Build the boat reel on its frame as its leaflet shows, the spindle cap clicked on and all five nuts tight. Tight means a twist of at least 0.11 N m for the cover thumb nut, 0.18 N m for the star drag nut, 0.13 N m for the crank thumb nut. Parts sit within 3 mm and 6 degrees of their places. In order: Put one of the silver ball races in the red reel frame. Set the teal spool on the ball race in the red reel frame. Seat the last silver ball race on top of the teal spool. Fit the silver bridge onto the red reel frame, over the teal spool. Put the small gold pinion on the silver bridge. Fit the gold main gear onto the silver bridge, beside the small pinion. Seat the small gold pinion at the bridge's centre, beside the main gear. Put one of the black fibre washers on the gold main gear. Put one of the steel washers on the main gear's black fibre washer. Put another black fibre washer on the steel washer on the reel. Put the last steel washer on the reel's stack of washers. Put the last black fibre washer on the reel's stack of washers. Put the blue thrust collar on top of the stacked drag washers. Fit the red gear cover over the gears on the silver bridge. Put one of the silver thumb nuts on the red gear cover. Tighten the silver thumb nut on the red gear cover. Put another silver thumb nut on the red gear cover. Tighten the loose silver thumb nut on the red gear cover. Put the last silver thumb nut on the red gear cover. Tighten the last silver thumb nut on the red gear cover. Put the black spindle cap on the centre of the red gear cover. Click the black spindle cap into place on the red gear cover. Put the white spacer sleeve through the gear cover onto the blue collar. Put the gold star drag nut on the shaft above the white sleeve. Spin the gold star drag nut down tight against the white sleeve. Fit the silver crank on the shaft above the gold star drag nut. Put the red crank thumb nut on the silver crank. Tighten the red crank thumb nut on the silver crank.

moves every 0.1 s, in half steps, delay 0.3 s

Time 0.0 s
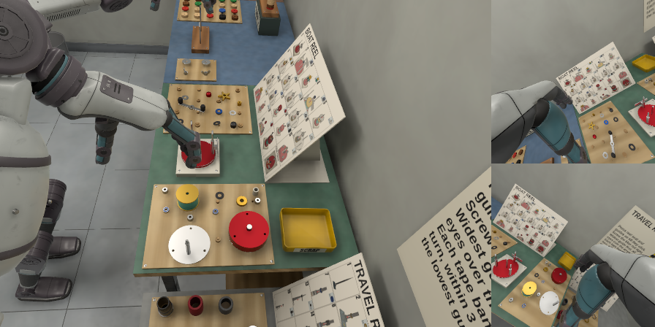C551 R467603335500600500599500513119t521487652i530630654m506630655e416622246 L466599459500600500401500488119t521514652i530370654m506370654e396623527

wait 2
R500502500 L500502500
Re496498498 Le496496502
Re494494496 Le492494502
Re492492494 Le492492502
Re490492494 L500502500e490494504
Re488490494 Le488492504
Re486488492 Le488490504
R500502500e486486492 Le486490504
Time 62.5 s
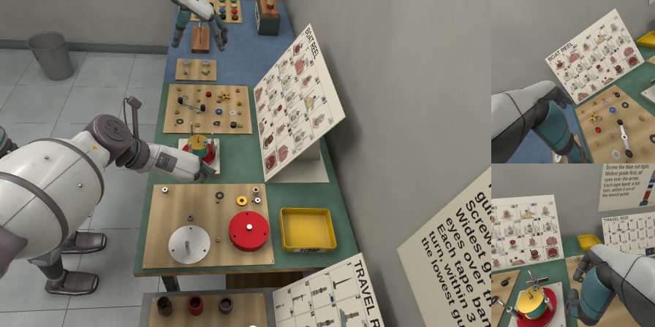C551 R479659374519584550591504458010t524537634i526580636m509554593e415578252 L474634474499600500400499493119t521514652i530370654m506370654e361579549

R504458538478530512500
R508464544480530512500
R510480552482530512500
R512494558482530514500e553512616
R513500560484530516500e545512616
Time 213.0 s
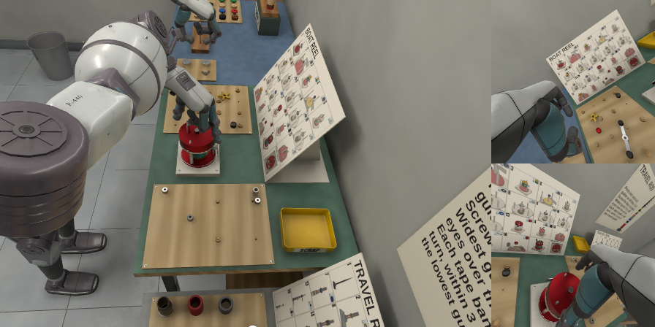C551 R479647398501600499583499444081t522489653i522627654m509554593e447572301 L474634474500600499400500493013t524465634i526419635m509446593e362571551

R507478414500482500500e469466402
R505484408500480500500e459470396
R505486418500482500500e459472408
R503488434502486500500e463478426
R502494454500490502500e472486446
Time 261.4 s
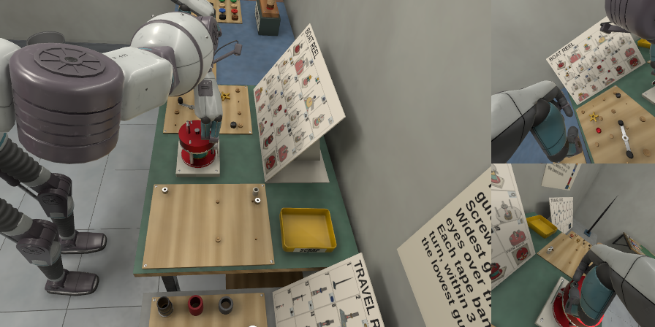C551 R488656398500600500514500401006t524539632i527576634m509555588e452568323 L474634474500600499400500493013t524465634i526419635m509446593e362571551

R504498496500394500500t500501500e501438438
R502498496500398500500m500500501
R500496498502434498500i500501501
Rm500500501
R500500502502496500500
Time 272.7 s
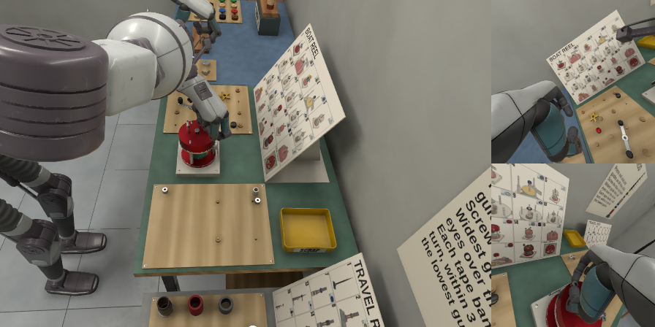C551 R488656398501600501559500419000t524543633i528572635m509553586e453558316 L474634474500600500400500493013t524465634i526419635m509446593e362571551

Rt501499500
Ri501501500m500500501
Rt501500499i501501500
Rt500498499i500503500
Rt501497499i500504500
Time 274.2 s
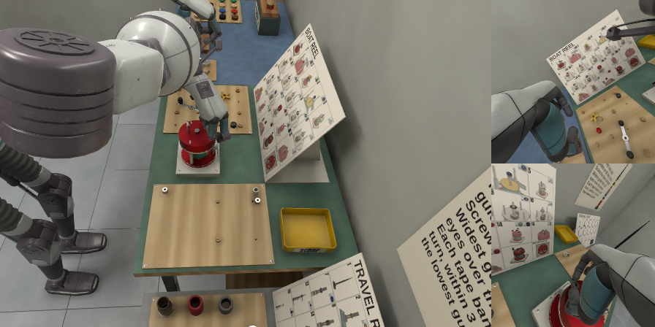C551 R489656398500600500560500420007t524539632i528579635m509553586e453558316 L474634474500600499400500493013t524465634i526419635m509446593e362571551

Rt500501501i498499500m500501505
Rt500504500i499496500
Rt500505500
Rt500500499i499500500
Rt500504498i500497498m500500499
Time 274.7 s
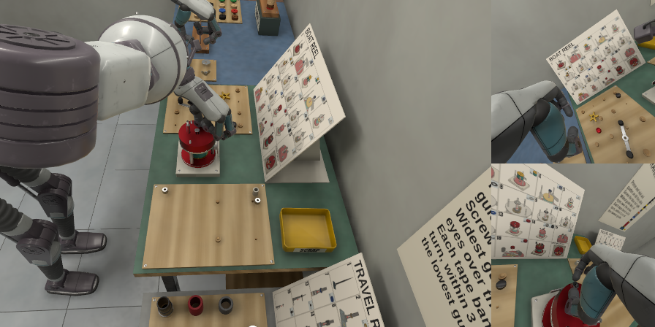C551 R489656398501600500581499441006t524539633i528578635m509553589e453554310 L474634474500600499400500493013t524465634i526419635m509446593e362571551

Rt502511494i502491495m500500496
Rt502519491i503484491
Rt503519491i503485492m500500496
R502498500500508500500t502519491i503484492m500500496
R500500500500546502500m500500496e504518534
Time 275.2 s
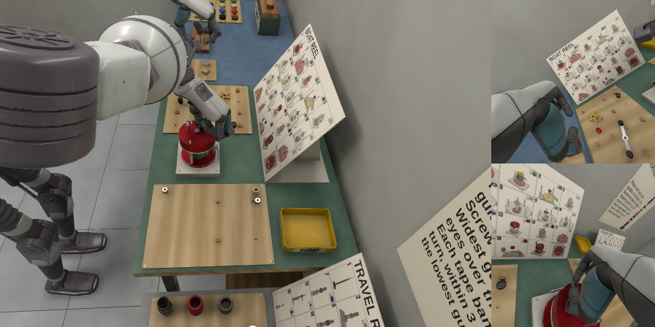C551 R489656398501600500581500441002t524541633i527573634m509554591e453554310 L474634474500600499400500493013t524465634i526419635m509446593e362571551

R500500502502586502500t502517492i503486493m500500496
R498502504500606502500t502515492i503488493m500500496e501556564
R498502504500602502500t502511495i502491496m500500498
R500502502500566502500t501504499i500497499m500500501
Rt501500500i499500500m500500503
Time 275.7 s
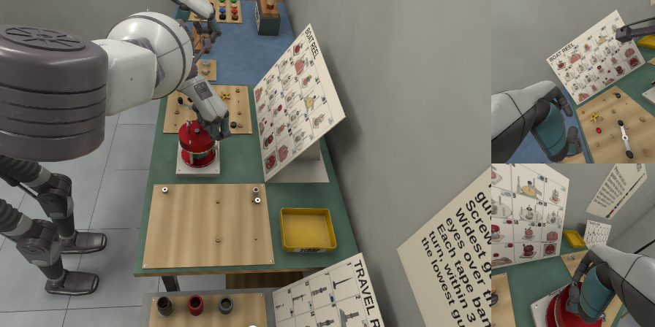C551 R488655398501600500559500419001t524542633i527572634m509555585e453558316 L474634474500600500400500493013t524465634i526419635m509446593e362571551

R502502500500504500500t500499500i499501500
R500502500m500500501
Rt500499500i499501500
Rt500497500i499503500
Rt501497500
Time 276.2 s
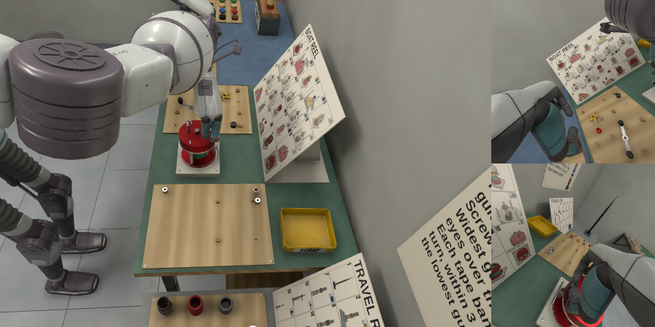C551 R488655398500600500514500401003t524541633i527573635m509554585e453566324 L474634474500600500400500493013t524465634i526419635m509446593e362571551

Ri500504500
Rt501498499
Ri500502500
hold
Rt499501500
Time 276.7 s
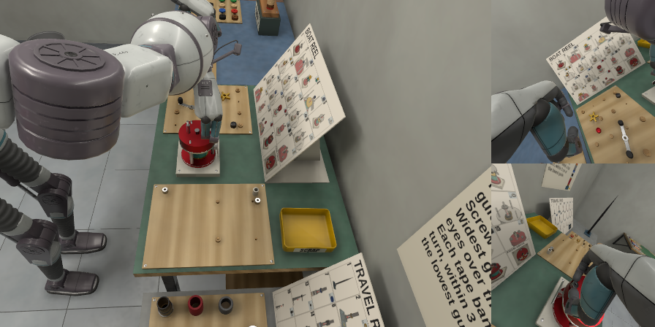C551 R488656398500600500514500401007t524538633i527577634m509554585e453566324 L474634474500600499400500493013t524465634i526419635m509446593e362571551

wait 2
Rt500501501i499500501
R500500498500494500500i499499501
R502500498500456500500e504470480
R504500498500416500500
R502500496500394500500e501440440
R502500494500398500500
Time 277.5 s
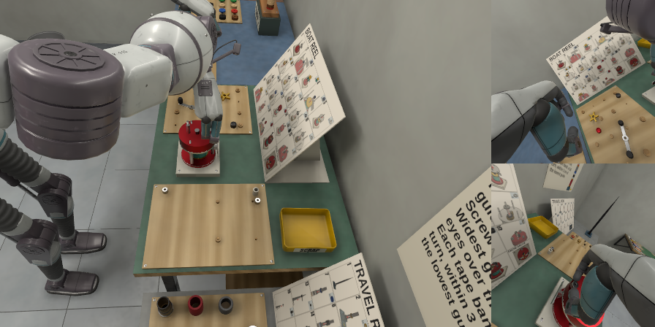C551 R488656398500600500519500402007t524539633i526577634m509554585e453566323 L474634474500600499400500493013t524465634i526419635m509446593e362571551

R500498496500434500500m500500501
hold
Ri500500499
Rt500501500i500499500m500500507
Rt500505500i500496500
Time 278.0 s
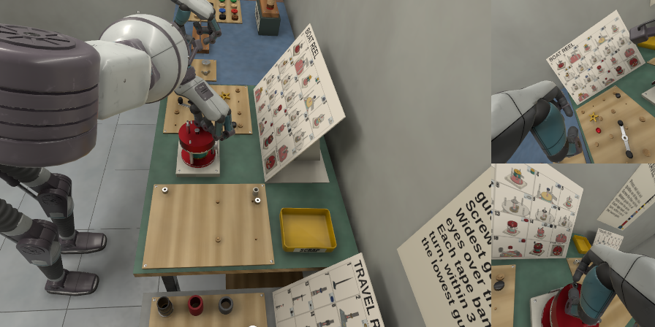C551 R489655397500600499581500441007t524539633i526577635m509554586e453554311 L474634474500600500400500493013t524465634i526419635m509446593e362571551

hold
Rt501504498i501497498m500500501
Rt502510494i502492495m500500496
Rt502516491i503487492
R502500500500506500500t502516492m500500496
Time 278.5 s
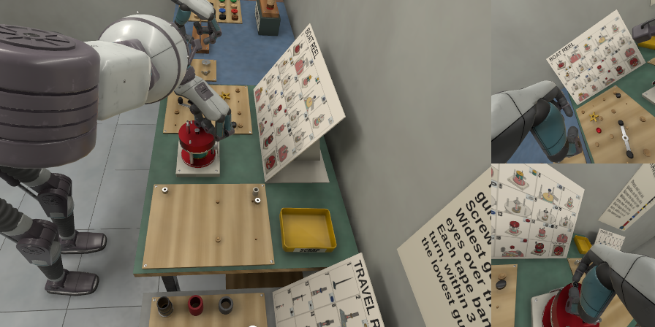C551 R489655398500600500581500441003t524541634i527574635m509554593e453554310 L474634474500600499400500493013t524465634i526419635m509446593e362571551

R502500500500544500500t502517492i502485493m500500496e504518532
R500500502502586500500i502486493m500500496
R500500502500606500500m500500496e501556564
R500502504500602502500t501512494i502490495
R500502502500566502500t501504498i501497498m500500501
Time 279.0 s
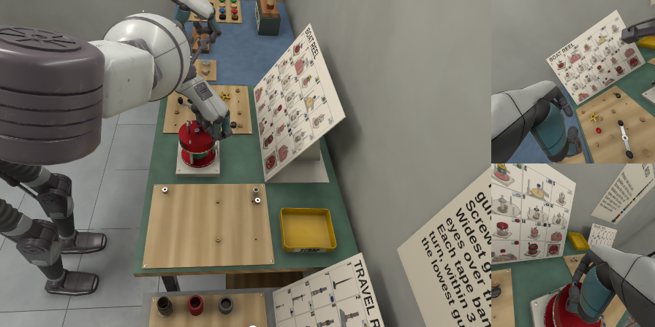C551 R489656398500600500573500431001t524542632i527573634m509554587e453555313 L474634474500600500400500493013t524465634i526419635m509446593e362571551

R500502500500526502500t501500500i500500499m500500503
Rt501499500i500501500
Rm500500501
Rt500499499i499501500
Rt500498499i499503500
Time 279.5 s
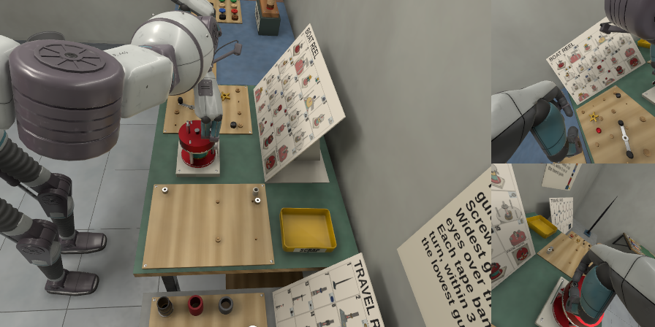C551 R488655398500600500514500401002t524541633i527573634m509554586e453567324 L474634474500600500400500493013t524465634i526419635m509446593e362571551

hold
Rt501498500
hold
R500500500500494500500t500500501
R502500498500456498500e506468480
R504498498500414498500t500501500
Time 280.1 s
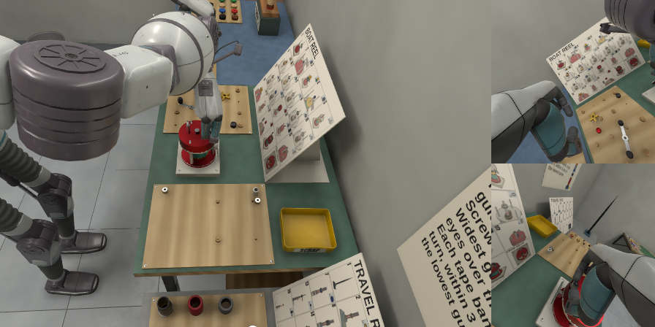C551 R488656398500600500514500401007t524538632i527576634m509554586e453567324 L474634474500600499400500493013t524465634i526419635m509446593e362571551

R502498496500394500500e501438440
R500498496500398500500
R500498496500434500500m500500502
hold
R500502502502496500500
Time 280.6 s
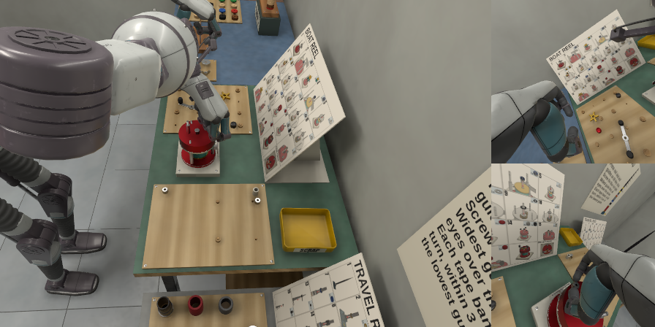C551 R489656398500600499568500426006t525539633i527577634m509554586e453558316 L474634474500600499400500493013t524465634i526419635m509446593e362571551

Rt500501501i500500502m499500505
Rt499504501i500497502
R500498498t499505501i500496501m500500504
Rt500502499i500498499m500500501
Rt501508495i501493495m500500498
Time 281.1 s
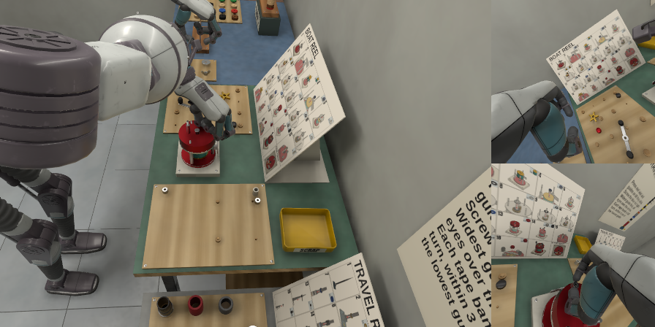C551 R489656398500600500581500441006t525539633i526577635m508554591e453554310 L475634475500600499400500493013t524465634i526419635m509446593e362571551

Rt502513493i502489493m500499496
R502500500500508500500t501509495i501493496
R500500500500544500500t502511495i502492496m500500496e504518532
R500500502502586500500t502512494i502491495m500500496
R500500504500606500500t502514493i502490494m500500496e501556566
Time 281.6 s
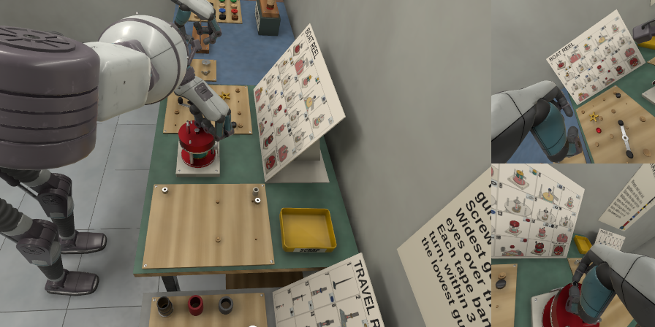C551 R489656398500600500580500440001t524542632i527573634m508554590e453554310 L474634474500600499400500493013t524465634i526419635m509446593e362571551

R500500504500602502500t501510495i501492496
R500500502498566502500t500503499i500497499m500500501
Rt500499500i501500500m500500503
Ri500501500
R500500498500502500500t501499500i500501500
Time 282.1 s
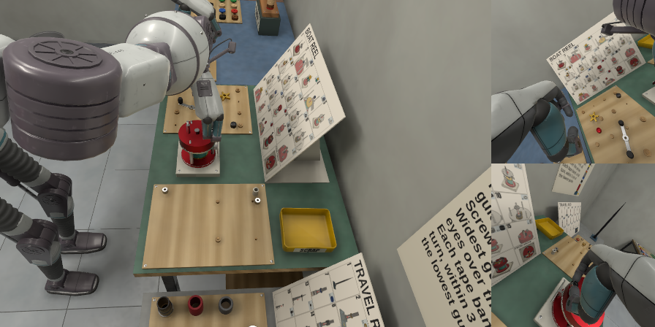C551 R488655398500600500518500402000t524542632i527573634m509553585e453565322 L474634475500600499400500493013t524465634i526419635m509446593e362571551

Rt501499500i500501500
R500500500500500500500t501498500i500502500
hold
hold
hold
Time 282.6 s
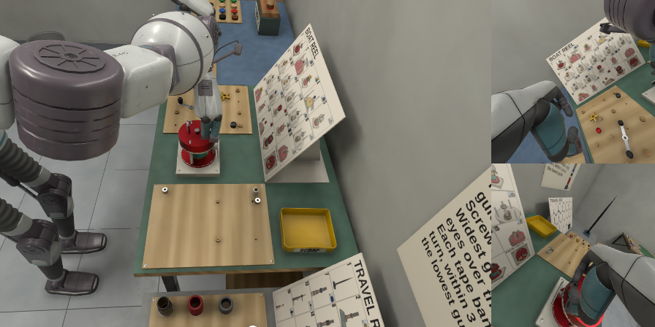C551 R488655398500600500513500401004t524540633i527574634m509553588e452567324 L474634474500600499400500493013t524465634i526419635m509446593e362571551

R500500500500492500500
R502500500500456500500e506470480
R504500498500416500500i500501500m500500501
R504498496500394500500e501438438
R502498496502398500500i499501501m500501502
R500498498502434498500
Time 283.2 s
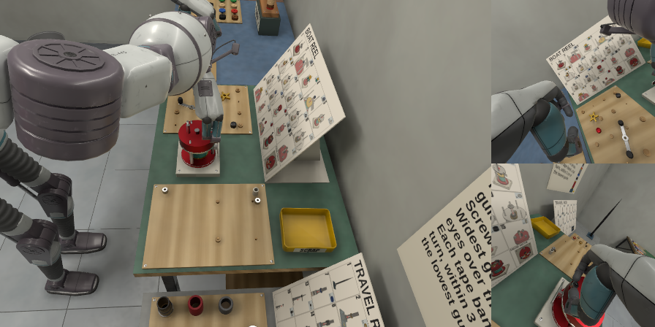C551 R488656398500600500526500403006t525538632i527576634m509553588e453565322 L474634474500600499400500493013t524465634i526419635m509446593e362571551

Rt499501500e498484478
R500500502502496500500
Rt499502501i500499501m500500503
R500500500t500505501i500496501
R498500498500500500500
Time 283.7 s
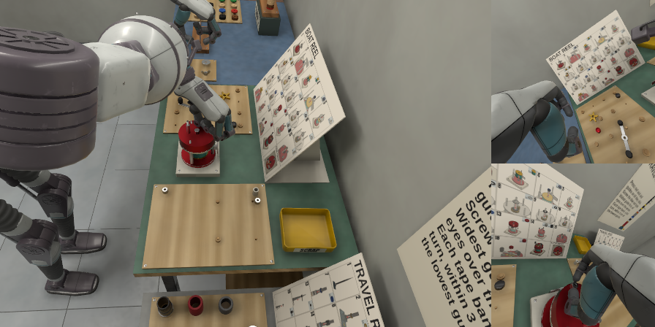C551 R489656397500600499581499441007t525538633i526577635m509554590e453554310 L474634474500600500400500493013t524465634i526419635m509446593e362571551

Rt500501499i500498499
Rt501507496i501494496m500500497
Rt502512493i503489493m500499496
R502500500500508500500t502513493i502489493
R502498500500544500500t502514494i502488494m500500496
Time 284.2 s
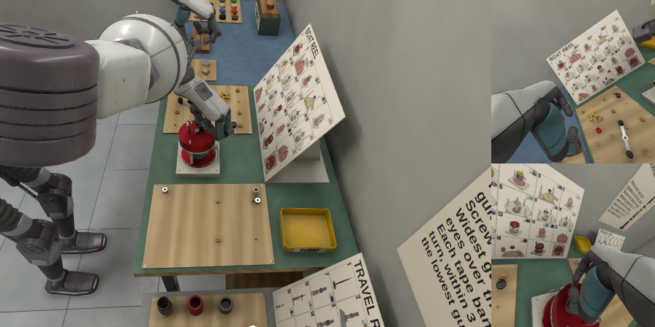C551 R489655398500600500581500441003t524541634i527574636m509554593e453553310 L474634474500600499400500493013t524465634i526419635m509446593e362571551

R500498502502586500500m500500496e504546556
R500498504500606500500i502489495m500500496
R500500504500602502500t501510496i501492496e497554560
R500500502500566502500t501503498i501497498m500500501
Rt501500500i500500499m500500503
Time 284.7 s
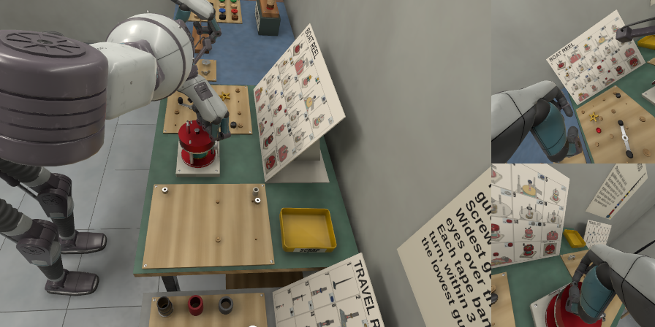C551 R488656398500600500566500425000t524542633i527572634m509554587e453559316 L474634474500600500400500493013t524465634i526419635m509446593e362571551

R500500498498504500500t501499500i500501500
Rt501499500i500501500
Ri500501500
Rt500498499i499503499
hold
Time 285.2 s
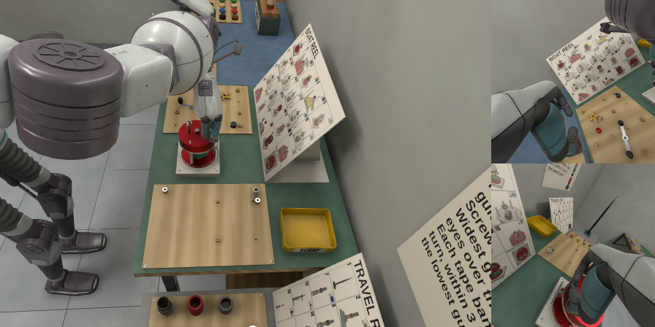C551 R488655398500600500514500401002t524540633i527573634m509553587e453566324 L474634474500600500400500493013t524465634i526419635m509446593e362571551

Ri500502500
hold
hold
hold
R502500500502456500500
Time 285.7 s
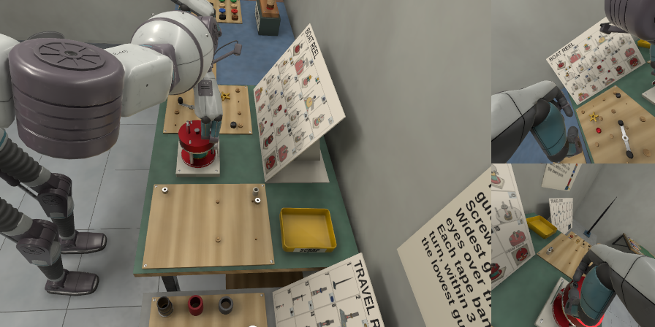C551 R488655398500600499514499401006t524538633i527576634m509553587e453566324 L474634474500600499400500493013t524465634i526419635m509446593e362571551

R504500500502412500500i499501500m500500502e506452452
R504498498500392500500i499501501m500501503
R502498496500398500500t500500501m500501504e497442434
R500498498500434500500i500501501
R500498500502474498500m500500502
hold
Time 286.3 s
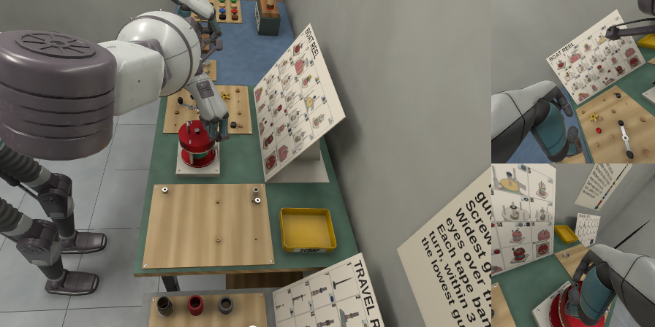C551 R489656398499600500560500420007t524538632i526577634m509554589e453559316 L474634474500600499400500493013t524465634i526419635m509446593e362571551

Rt500502500i500498500m500500501
Rt500505500i500495500
R498500498
Rt500500499i500500499
Rt501503498i501497498m500500499
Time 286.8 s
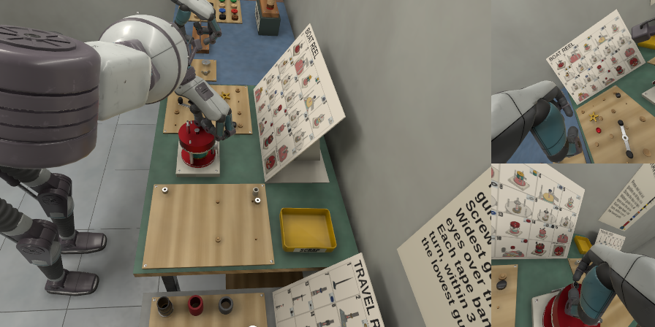C551 R489655398500600500581500441007t524538633i526578635m509554592e453554310 L474634474500600499400500493013t524465634i526419635m509446593e362571551

Rt501510495i502491495m500500496
Rt502517492i503485492
Rt502518491i503485491m500500496
R502500500500506502500i503484492m500500496
R502500502500544502500t502516492m500500496
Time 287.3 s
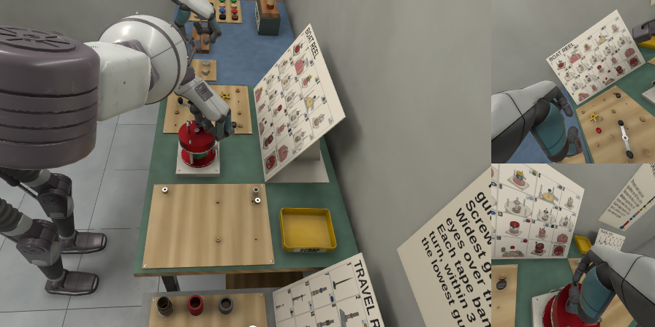C551 R489656398500600500581500441001t524542632i527573634m509554590e453554310 L474634474500600499400500493013t524465634i526419635m509446593e362571551

R500500502502586500500t502516493i502486493m500500496e504546556
R500502504502606500500t502514493i500487493m500500496
R500502506500602502500t502510496i500491495m500500498e499556560
R500502502498566502500t501503498i500497498m500500501
R500502500498526502500t500499500i501500500m500500503
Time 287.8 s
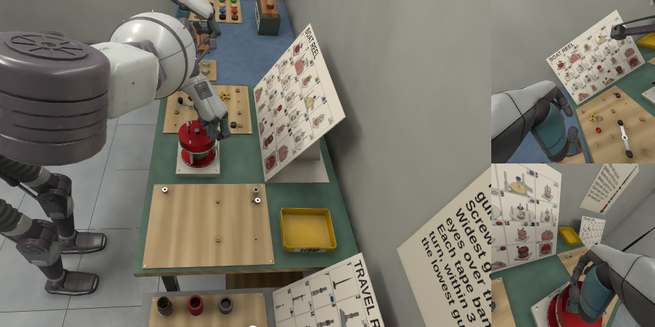C551 R488655398501600501551500414000t524543633i530572635m509554584e453559316 L474634474500600500400500493013t524465634i526419635m509446593e362571551

Ri501501500
Rt501499500m500500501
R500502500i501501500
Rt501497500i501503500
Ri500503500
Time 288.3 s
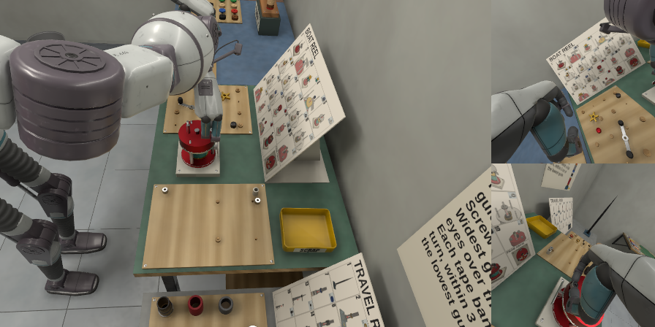C551 R488655398500600500513500401003t523541633i529573635m509554585e453567324 L474634474500600500400500493013t524465634i526419635m509446593e362571551

Ri500503500
Rt499500500
R500500500502492500500t500501500
R502500500502456500500i500501501
R504500498500416500500e504450456
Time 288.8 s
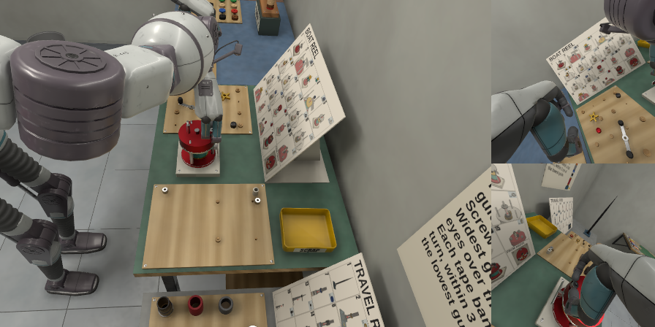C551 R488656398500600500514500401007t524538633i530576634m509554585e453567324 L474634474500600499400500493013t524465634i526419635m509446593e362571551

R504498498500394498500
R502498496500398498500e497440434
R498500496500434500500i499501500m500500503
hold
R500502502502496500500i499500500
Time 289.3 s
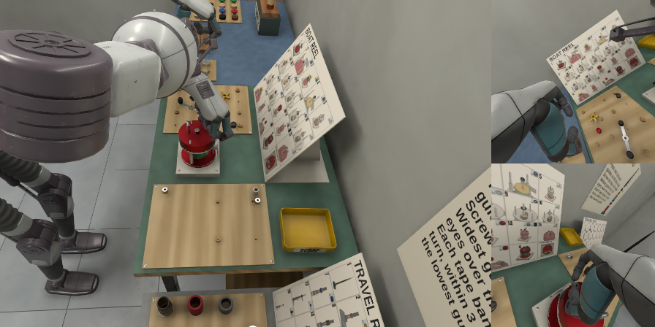C551 R489656398500600500568500426007t524539633i530577635m509554585e453559316 L474634474500600499400500493013t524465634i526419635m509446593e362571551

Rt500502500i498498500m500500506
Rt500505500i498495500m500500505
hold
Rt500501499i499499499
Rt501507496i501495496m500500497
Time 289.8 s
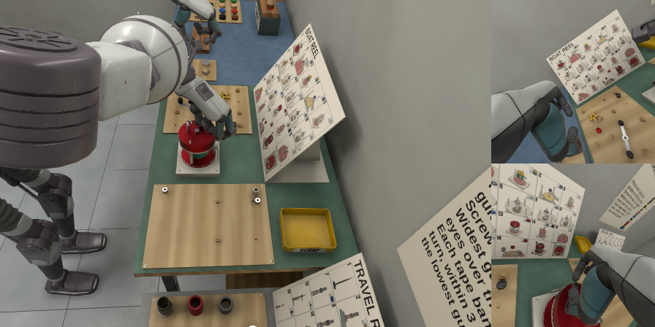C551 R489656398500600500581500441006t524539633i528577635m509554591e453554310 L474634475500600499400500493013t524465634i526419635m509446593e362571551

Rt502514493i503488493m500499496
R500500500500508500500t502518491i503485492
R500498500500544500500m500500496
R500500502502584500500t502518492i502484492m500500496e502544554
R500500504502606502500t502517492i503485492m500500496
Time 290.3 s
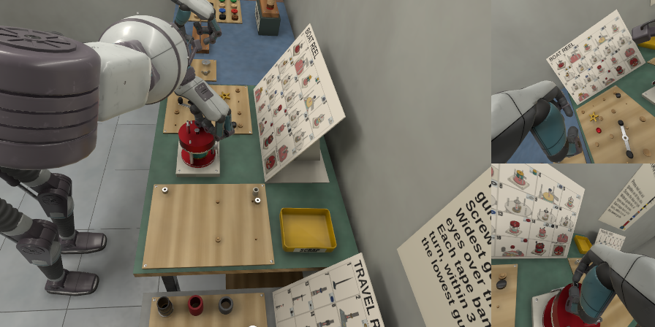C551 R489656398500600500580500440001t525542632i528573634m509554590e453554310 L474634474500600499400500493013t524465634i526419635m509446593e362571551

R498500504500604502500t501512495i502489495e497554560
R500502502498566502500t501504498i501496498m500500501
Rt500499499i499500499m500500503
R500502500500504500500
Rt501499500i500501500
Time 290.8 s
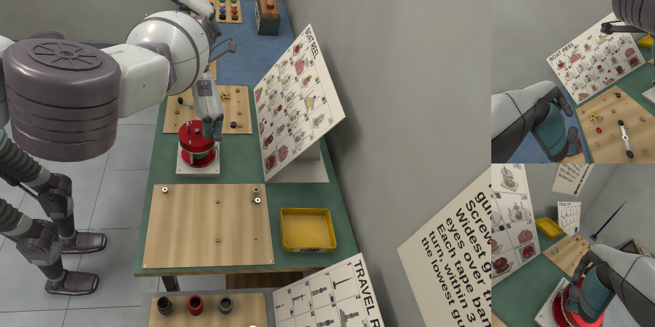C551 R488655399500600500518500402000t524543633i528573635m509554585e453565322 L474634475500600499400500493013t524465634i526419635m509446593e362571551

Rt501499500i500501500
Rt500498500i499503500
Rt500498500
Rt500498500
Rt501500500
R500500498500494500500t500501500i500501500
R502500498500456500500t500501500
